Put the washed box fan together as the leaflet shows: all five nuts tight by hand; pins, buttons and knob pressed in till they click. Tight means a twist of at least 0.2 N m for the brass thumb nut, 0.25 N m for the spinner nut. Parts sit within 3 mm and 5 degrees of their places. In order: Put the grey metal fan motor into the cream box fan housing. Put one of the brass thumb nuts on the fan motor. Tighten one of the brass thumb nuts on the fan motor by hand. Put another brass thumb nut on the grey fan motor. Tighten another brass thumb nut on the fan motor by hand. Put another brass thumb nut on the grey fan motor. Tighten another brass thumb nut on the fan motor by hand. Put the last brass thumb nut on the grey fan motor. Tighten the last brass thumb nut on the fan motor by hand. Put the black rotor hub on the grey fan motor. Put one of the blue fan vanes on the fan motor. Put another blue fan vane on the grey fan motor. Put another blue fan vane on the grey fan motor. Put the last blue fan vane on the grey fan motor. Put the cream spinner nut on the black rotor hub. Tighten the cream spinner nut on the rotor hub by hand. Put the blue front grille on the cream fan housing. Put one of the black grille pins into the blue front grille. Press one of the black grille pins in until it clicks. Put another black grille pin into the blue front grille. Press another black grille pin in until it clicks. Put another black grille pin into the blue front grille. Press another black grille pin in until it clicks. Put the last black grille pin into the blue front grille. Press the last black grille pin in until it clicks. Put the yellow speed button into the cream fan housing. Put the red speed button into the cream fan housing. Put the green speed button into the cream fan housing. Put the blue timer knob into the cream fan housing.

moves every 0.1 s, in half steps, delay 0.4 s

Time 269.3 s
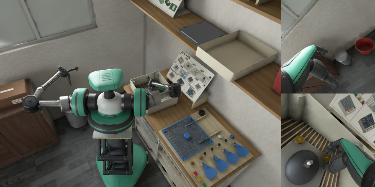C548 R543866579500600500589500545035t515521624i524572626m506572625r490540566l479539560e562776505 L345795552500600499541500409096t515512623i521394624m504394625r487393622l472396602e320749451

R502502502500502500500t500511500i500488500m500489500
Rt500511500i500491500m500488500
R500500500500504500500t500509500i500493499m500495500
R500500498500514500500t501508497i499495498m500496497r500500499l500500499
R500500500500524500500t502520492i498490496m500490494r500500497l500500497
R500500500500528500500t504529487i497485494m499485492
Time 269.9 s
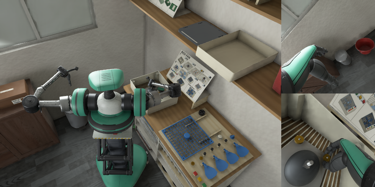C548 R544866579500600500590500544020t515528625i524562626m506564627r490540566l479539560e562776505 L345795552500600499541500409096t515512623i521394624m504394625r487393622l472396602e320749451

R500500498500528500500t504521493i498490497m499489496r500500497l501500497
R500498498500528500500i497490497r500500497
R502498498500528500500t507522492i497489496m500488495r500500497l501501498e486500520
R502500498500528500500t508525490i497487495m500486494r500500497l500500498
R502500498498528500500t509527489i497486494m500485493r500500497l500500498
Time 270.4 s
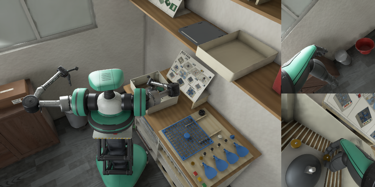C548 R543866579500600501597500526017t512531623i525561625m506564625r490540563l479539556e559778509 L345795552500600499541500409096t515512623i521394624m504394625r487393622l472396602e320749451

R502498496498522500500t510527489l500500498
R502498496500516500500t512527489i496488495r500501498l500501498
R502498496500512500500
R500498498500496500500t514527489l500501499
Rt515527489i497487495r499501499l500501499
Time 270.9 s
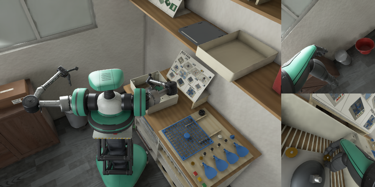C548 R544866579501600501600499502016t509531623i525559625m507565625r490540558l479540553e556779513 L345795552500600499541499409096t515512623i521394624m504394625r487393622l472396602e320749451

hold
hold
Rt515527489i496486495r500502499
Rt509515495i497492497m499491496r500501500
R500498500500500500500t501501500i500499500m500499500r500499500
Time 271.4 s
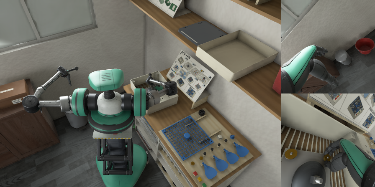C548 R544866579501600501600499503016t510531623i525560625m507565625r490541557l478542551e556779513 L345795552500600499541500409096t515512623i521394624m504394625r487393622l472396602e320749451

Rt500499500i500501500m500501500
R500498498500498500500t501499500i500502500m500501500
Rt501499500i500502500m500502500
R500498500t501498500i500502500m500502500
Rt503493500i500508500m500506500r500500503l500499501
Rt504494501i499508500m500504500r500499503l500498505
Rt504496501i498505500r500499507l500499504
hold
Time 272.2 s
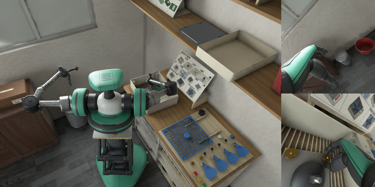C548 R544866579501600501600499505023t509528623i526564625m507568625r490541556l478542551e556779513 L345795552500600499541500409096t515512623i521394624m504394625r487393622l472396602e320749451

Rt502500500l501500502
R498498500r500500502
Rr500500502l500500502
Rl500500502
Rr500501501
